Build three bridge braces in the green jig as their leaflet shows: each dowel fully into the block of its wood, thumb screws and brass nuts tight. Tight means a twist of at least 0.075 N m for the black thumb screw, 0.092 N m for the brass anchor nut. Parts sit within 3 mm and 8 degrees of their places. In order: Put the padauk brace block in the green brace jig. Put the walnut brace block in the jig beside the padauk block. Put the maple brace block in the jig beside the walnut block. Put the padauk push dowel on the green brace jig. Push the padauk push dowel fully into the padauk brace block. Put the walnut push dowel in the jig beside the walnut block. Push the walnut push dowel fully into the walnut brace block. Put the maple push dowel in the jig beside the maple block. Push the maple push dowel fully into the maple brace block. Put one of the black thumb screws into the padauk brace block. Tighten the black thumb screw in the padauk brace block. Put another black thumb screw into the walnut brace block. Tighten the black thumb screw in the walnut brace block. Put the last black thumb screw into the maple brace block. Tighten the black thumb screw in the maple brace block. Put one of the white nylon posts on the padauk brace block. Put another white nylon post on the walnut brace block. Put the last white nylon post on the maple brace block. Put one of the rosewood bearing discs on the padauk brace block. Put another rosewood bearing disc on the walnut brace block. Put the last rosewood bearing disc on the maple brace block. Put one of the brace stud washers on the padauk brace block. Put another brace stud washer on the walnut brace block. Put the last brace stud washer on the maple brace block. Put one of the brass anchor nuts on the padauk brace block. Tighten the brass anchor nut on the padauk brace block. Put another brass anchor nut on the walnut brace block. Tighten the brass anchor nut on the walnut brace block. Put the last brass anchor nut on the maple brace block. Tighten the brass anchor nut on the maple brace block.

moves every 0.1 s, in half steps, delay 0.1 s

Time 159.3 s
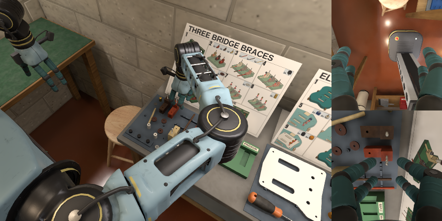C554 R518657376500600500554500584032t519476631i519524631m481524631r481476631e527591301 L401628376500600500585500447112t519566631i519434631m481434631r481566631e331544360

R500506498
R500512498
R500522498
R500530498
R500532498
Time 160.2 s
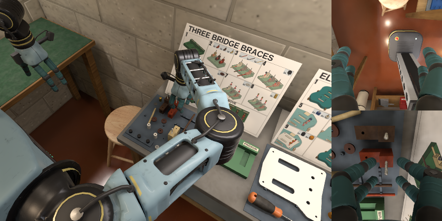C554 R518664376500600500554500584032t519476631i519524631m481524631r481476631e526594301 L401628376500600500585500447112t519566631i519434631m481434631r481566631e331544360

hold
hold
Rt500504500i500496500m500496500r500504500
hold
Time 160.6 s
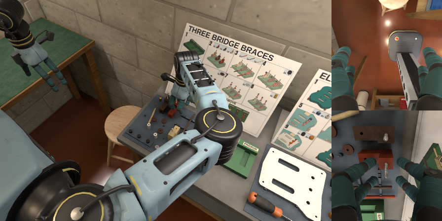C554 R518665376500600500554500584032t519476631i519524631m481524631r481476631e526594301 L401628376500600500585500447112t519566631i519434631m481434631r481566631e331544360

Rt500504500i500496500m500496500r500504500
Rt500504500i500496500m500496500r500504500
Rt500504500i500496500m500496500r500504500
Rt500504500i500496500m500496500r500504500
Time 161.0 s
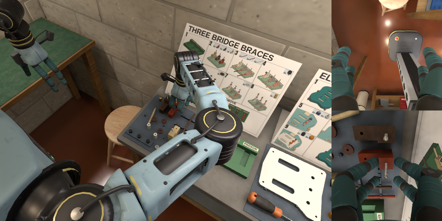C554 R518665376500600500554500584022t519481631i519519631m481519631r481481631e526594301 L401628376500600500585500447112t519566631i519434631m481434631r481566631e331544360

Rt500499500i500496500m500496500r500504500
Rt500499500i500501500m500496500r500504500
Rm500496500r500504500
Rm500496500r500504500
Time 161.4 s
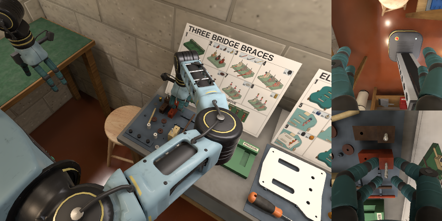C554 R518665376500600500554500584021t519481631i519518631m481515631r481485631e526594301 L401628376500600500585500447112t519566631i519434631m481434631r481566631e331544360

Rm500496500r500504500
Rm500496500r500504500
Rm500496500r500504500
Rm500496500r500504500
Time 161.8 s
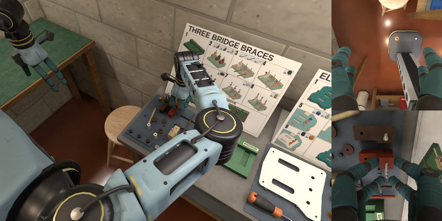C554 R518665376500600500554500584022t519481631i519519631m481510631r481490631e526594301 L401628376500600500585500447112t519566631i519434631m481434631r481566631e331544360

Rm500496500r500504500
Rt500501500i500499500m500499500r500501500
Rt500511496i500484494m500487493r500513493
Rt500505500i500495500m500497500r500503500
Rt500503499i500496499m500496498r500504498
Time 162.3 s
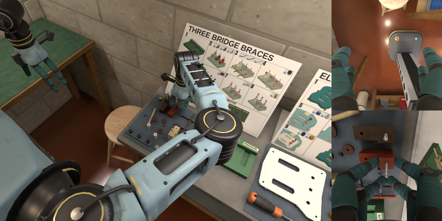C554 R518665376500600500554500584019t519483631i519517631m481506630r481494630e526594301 L401628376500600500585500447112t519566631i519434631m481434631r481566631e331544360

Rt500512496i500481493m500482491r500518491
Rt500520490i500468483m500470480r500530480
Rt500523488i500465479m500467476r500533476
Rt500523488i500465478m500467476r500533476
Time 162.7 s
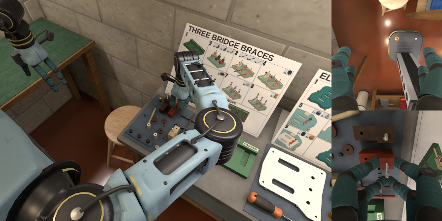C554 R518665376500600500554500584016t519484630i519517631m481505630r481495630e526594301 L401628376500600500585500447112t519566631i519434631m481434631r481566631e331544360

Ri500464478
Rt500522489
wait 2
R500488498
R503478495
R515462484
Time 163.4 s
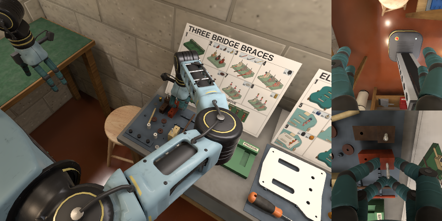C554 R518664376500600500554500584015t519485630i519516631m481505630r481495630e526594301 L401628376500600500585500447112t519566631i519434631m481434631r481566631e331544360

R531450471e523472475
R555444449e537468451
R577446428e544470431
R594452414e546476412
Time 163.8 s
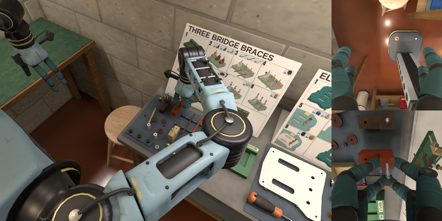C554 R522658373500600500554500584015t519485630i519516631m481505630r481495630e529590297 L401628377500600500585500447112t519566631i519434631m481434631r481566631e331545360

R604460406e542482411
R610468403e535486408
R611474400e529488408
R611480400
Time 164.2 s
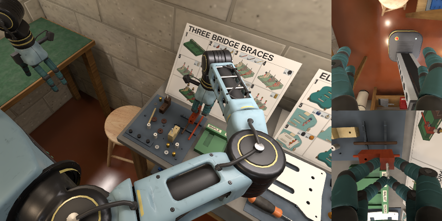C554 R538651358500600501554499584015t519485630i519516631m481505630r481495630e537587282 L401628376500600500585500447112t519566631i519434631m481434631r481566631e331544360

R611486398
R611492398
R611500398
R608512403
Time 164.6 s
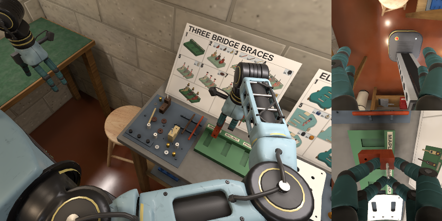C554 R557648342500600501554500584015t519485630i519516631m481505630r481495630e540586267 L401628376500600500585500447112t519566631i519434631m481434631r481566631e331545360

R601524409
R584538425
R561550444
R536548466e499508494
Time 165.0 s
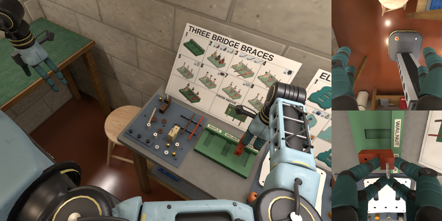C554 R573652327499600500554500584015t519485630i519516631m481505630r481495630e540587259 L401628376500600500585500447112t519566631i519434631m481434631r481566631e331545360

R515538483
R505522493
hold
hold
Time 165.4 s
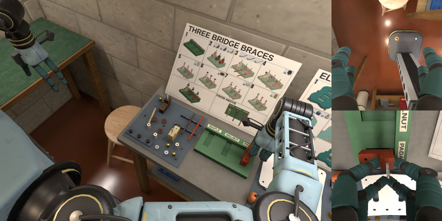C554 R578659323500600500554500584015t519485630i519516631m481505630r481495630e540589258 L401628376500600500585500447112t519566631i519434631m481434631r481566631e332544360

hold
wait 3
R496496501
hold
Rt500521490i500464477
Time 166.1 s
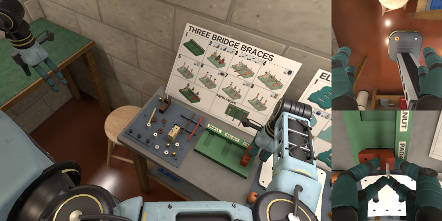C554 R578659323500600500554500584015t519485630i519516631m481505630r481495630e540589258 L401628376500600500585500447112t519566631i519434631m481434631r481566631e332544360

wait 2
R498500500
R498504500
R500506502
R503506503
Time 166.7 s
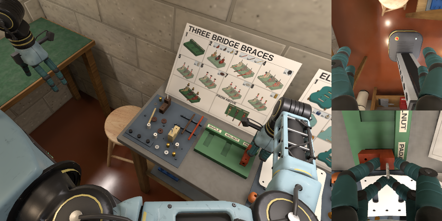C554 R578659323500600500554500584015t519485630i519516631m481505630r481495630e540589258 L401628376500600500585500447112t519566631i519434631m481434631r481566631e332544360

R503508503
R500510502
R498510500
R498510498
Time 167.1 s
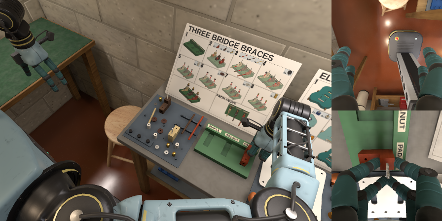C554 R579661324500600500554500584015t519485630i519516631m481505630r481495630e540590260 L401628376500600500585500447112t519566631i519434631m481434631r481566631e332544360

R498510498
R498512498
R498510498
hold
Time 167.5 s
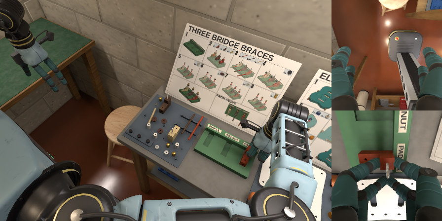C554 R579663324500600500554500584015t519485630i519516631m481505630r481495630e540590260 L401628376500600500585500447112t519566631i519434631m481434631r481566631e332544360

hold
hold
R500500500
hold
hold
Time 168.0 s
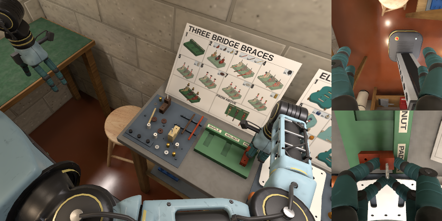C554 R579663324500600500554500584015t519485630i519516630m481505630r481495630e540590260 L401628376500600500585500447112t519566631i519434631m481434631r481566631e332544361

R498500498
Rt500519492i500468481m500471480r500529480
Rt500508497i500486494m500487493r500513493
Rt500499500i500501500m500501500r500499500
Rt500497500i500503500m500503500r500497500
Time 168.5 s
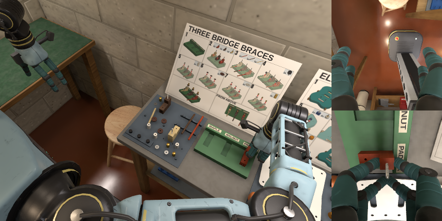C554 R579663324500600500554500584016t519484630i519516631m481505630r481495630e540590260 L401628376500600500585500447112t519566631i519434631m481434631r481566631e332544360

Rt500496500i500504500m500504500r500496500
Rt500489500i500510500m500517500r500483500
Rt500489500
Rt500495500i500504500r500487500
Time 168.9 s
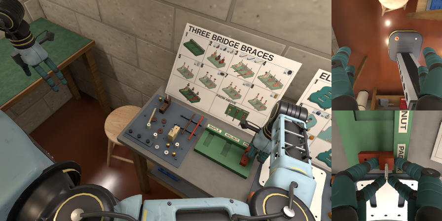C554 R579663324500600500554500584027t519478630i519521631m481511631r481489631e540590260 L401628376500600500585500447112t519566631i519434631m481434631r481566631e332544360

Rt500502500m500507500r500493500
R498492498
R498482498500502500500
R498460498
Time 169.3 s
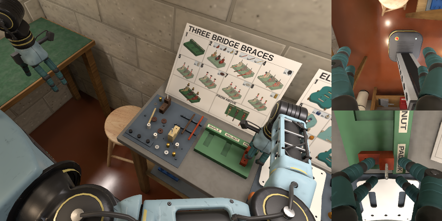C554 R579663324500600500554500584035t519475630i519526631m481524631r481476631e540590260 L401628376500600500585500447112t519566631i519434631m481434631r481566631e332544360

R496436501
R474426520
R444428543
R414444568
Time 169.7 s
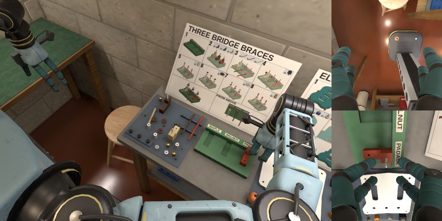C554 R578655325500600500554500584034t519475630i519526631m481525631r481475631e540588259 L401628376500600500585500447112t519566631i519434631m481434631r481566631e332544360

R395460584i500499500e500486545
R387474592t500502500i500495499m500495499r500505499e496488558
R381484595t500500501i500499500m500499500r500501500
R381492593t500502500i500496499m500495499r500505499
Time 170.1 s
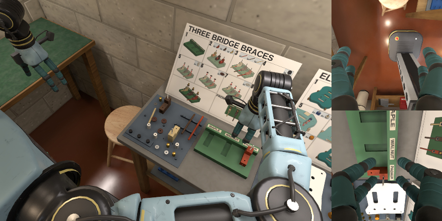C554 R563647337500600500554500584032t519476630i519524631m481524631r481476631e540586264 L401628376500600500585500447112t519566631i519434631m481434631r481566631e332544360

R379496594t500499501i500501501m500501501r500499501
R379500594
R379504594t500499500e472502596
R379508594e464502598
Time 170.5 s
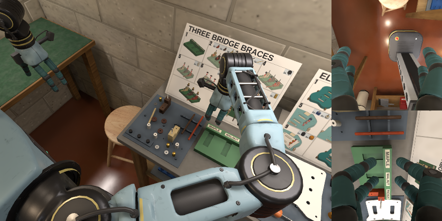C554 R544646353500600499554500584031t519476631i519523631m481523631r481477631e538586277 L401628376500600500585500447112t519566631i519434631m481434631r481566631e332544361

R381512593502502500500r500499500e456502600
R383518591
R388524588
R402532576
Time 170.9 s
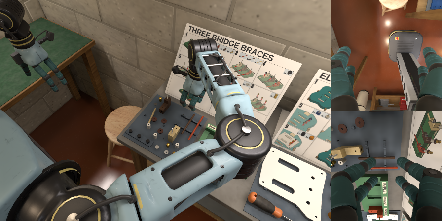C554 R524649369500600499555500584032t519476631i519524631m481524631r481476631e531586293 L401628376500600500585500447112t519566631i519434631m481434631r481566631e332544360

R419540562
R447542540
R472536520
R491526506
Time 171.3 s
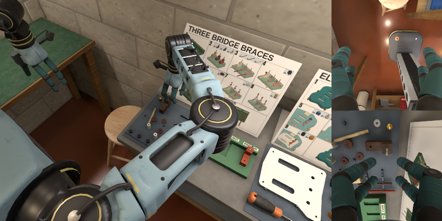C554 R510654381500600499555500583032t519476631i519524631m481524631r481476631e522590306 L401628377500600500585500447112t519566631i519434631m481434631r481566631e331545360

R498512500
hold
hold
hold
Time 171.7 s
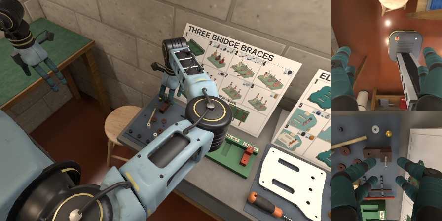C554 R509658382500600500555500583032t519476631i519524631m481524631r481476631e521592307 L401628376500600500585500447112t519566631i519434631m481434631r481566631e331545360

hold
hold
R503500495
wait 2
R501500496
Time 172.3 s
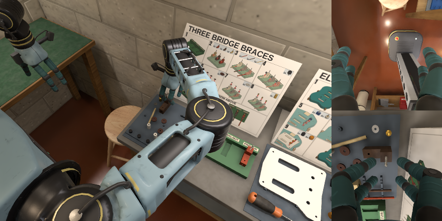C554 R509658382500600500555500583032t519476631i519524631m481524631r481476631e521592307 L401628376500600500585500447112t519566631i519434631m481434631r481566631e331545360

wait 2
R501504496
R501512496500498502500
R501520496
R499526496
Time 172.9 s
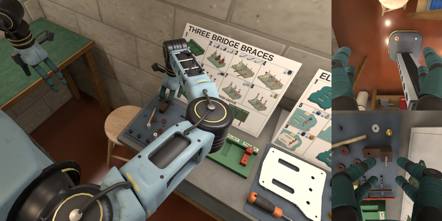C554 R509659381500600500555500584032t519476631i519524631m481524631r481476631e522592306 L401628376500600500585500447112t519566631i519434631m481434631r481566631e331545360

R500528498500500500500
R500524498
R500518498
R500512498
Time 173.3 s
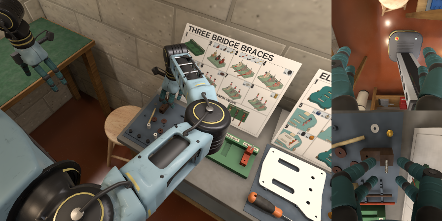C554 R509663381500600500555500584032t519476631i519524631m481524631r481476631e521595307 L401628376500600500585500447112t519566631i519434631m481434631r481566631e331545360

Re497496503
hold
hold
Rt500505500i500494500m500494500r500505500
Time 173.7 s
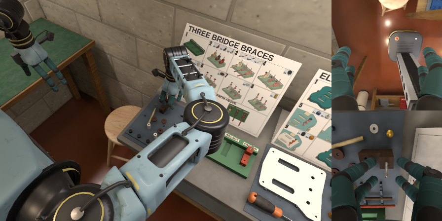C554 R509665381500600500555500584032t519476631i519524631m481524631r481476631e521595307 L401628376500600500585500447112t519566631i519434631m481434631r481566631e331544360

hold
Ri500494500m500494500r500505500
Rt500505500i500494500m500494500r500505500
Ri500494500m500494500r500505500
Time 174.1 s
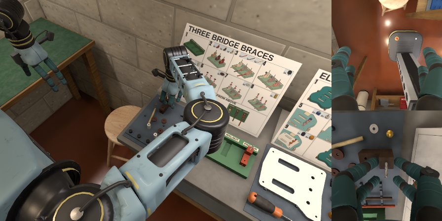C554 R509665381500600500555500584023t519480631i519519631m481518631r481480631e521594307 L401628376500600500585500447112t519566631i519434631m481434631r481566631e331544360

Rt500502500i500499500m500494500r500505500
Rt500499500m500494500r500505500
Rm500494500r500505500
Rm500494500r500505500
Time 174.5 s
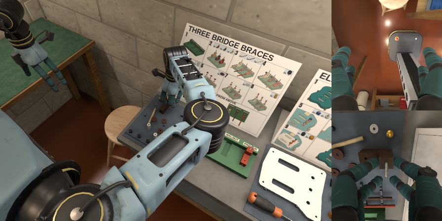C554 R509665381500600500555500584020t519482631i519518632m481512631r481486631e521594307 L401628376500600500585500447112t519566631i519434631m481434631r481566631e331544360

Rm500494500r500505500
Rr500505500
Rr500505500
Rt500505498i500492497m500493496r500507497
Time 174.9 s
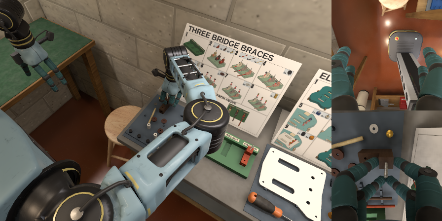C554 R509665381500600500555500584021t519481631i519518632m481506632r481491631e521594307 L401628376500600500585500447112t519566631i519434631m481434631r481566631e331544360

Rt500515494i500477490m500479488r500520489
Rt500523490i500466481m500468478r500530479
R501494496t500524488i500464478m500466474r500533475
R501484496
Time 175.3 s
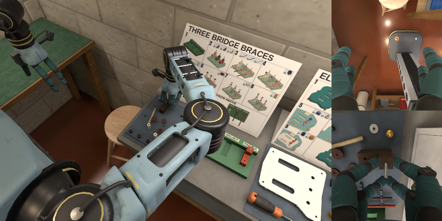C554 R509665381500600500555500584016t519483630i519515631m481503631r481494631e521594307 L401628376500600500585500447112t519566631i519434631m481434631r481566631e331544360

R508468490r500532476
R524454476
R548446455i500464477
R573446433
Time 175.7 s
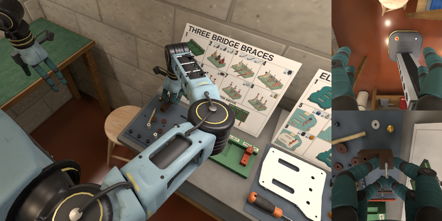C554 R511660380500600500554500584015t519484630i519515631m481503631r481494630e522593305 L401628377500600500585500447112t519566631i519434631m481434631r481566631e331544360

R592450415
R606456401e559478403
R613466396e553480394
R616474393498498500500e544484399
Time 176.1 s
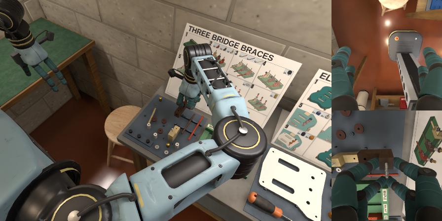C554 R526652366500600501554499584015t519484630i519515631m481503631r481494630e532589292 L401628376500600500585500447112t519566631i519434631m481434631r481566631e331544360

R616482391e535488396
R618488391e526494404
R616498391e519496408
R614510393
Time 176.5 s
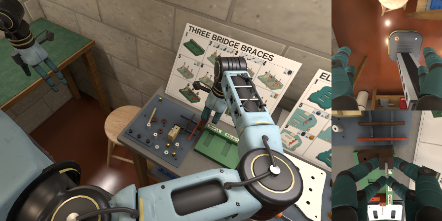C554 R545649349500600501554500584015t519484630i519515631m481503631r481494630e539586275 L401628376500600500585500447112t519566631i519434631m481434631r481566631e331544360

R601526407
R578542426
R553548450
R529544471500498498500
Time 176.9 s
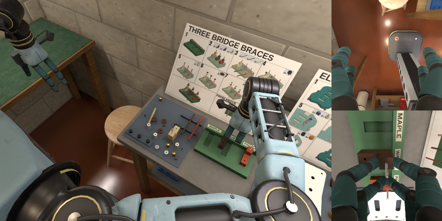C554 R561654335499600500554500584015t519484630i519515631m481503631r481494630e540587262 L401628376500600500585500447112t519566631i519434631m481434631r481566631e332544361

R512532487
hold
hold
R498500498
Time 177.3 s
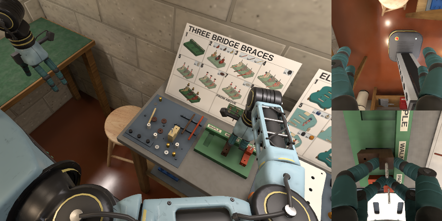C554 R564659332500600500553500585015t519484630i519515631m481503631r481494630e540589261 L401628376500600500585500447112t519566631i519434631m481434631r481566631e332544361

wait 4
R496498501
hold
hold
hold
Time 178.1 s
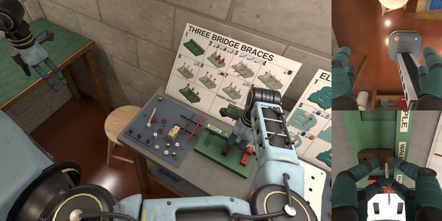C554 R563659333500600500553500585015t519484630i519515631m481503631r481494630e540589261 L401628376500600500585500447112t519566631i519434631m481434631r481566631e332544361

R498498498
hold
Rt500522490
R500500500
R502502502500502500500
R503504503
R505506503
R503508503
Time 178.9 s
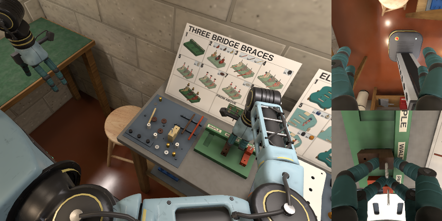C554 R564660333500600500554500584015t519484630i519515631m481503631r481494630e540590261 L401628376500600500585500447112t519566631i519434631m481434631r481566631e332544361

R502510502
R500510500
R500512498
R498512498
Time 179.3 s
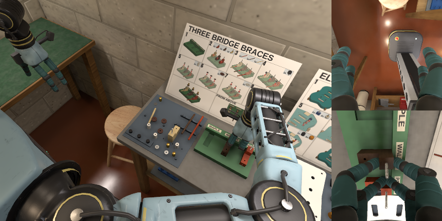C554 R564661334500600500554500584015t519484630i519515631m481503631r481494630e540590263 L401628376500600500585500447112t519566631i519434631m481434631r481566631e332544361

R498512498
R498510500
hold
hold
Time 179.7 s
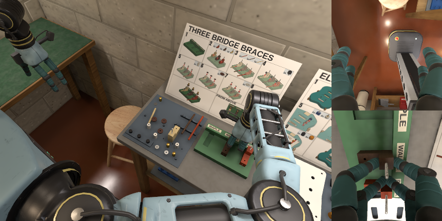C554 R564663333500600500554500584015t519484630i519515631m481503631r481494630e540591263 L401628376500600500585500447112t519566631i519434631m481434631r481566631e332544361

R500498498
hold
hold
hold
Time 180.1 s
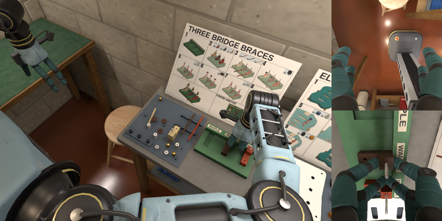C554 R564663333500600500554500584015t519484630i519515631m481503631r481494630e540591263 L401628376500600500585500447112t519566631i519434631m481434631r481566631e332544361

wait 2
Rt500511496i500480491m500482489r500518490
R498500500t500499500i500499500m500501500r500501500
Rt500498500i500502500m500502500r500498500
Rt500497500i500504500m500504500r500496500
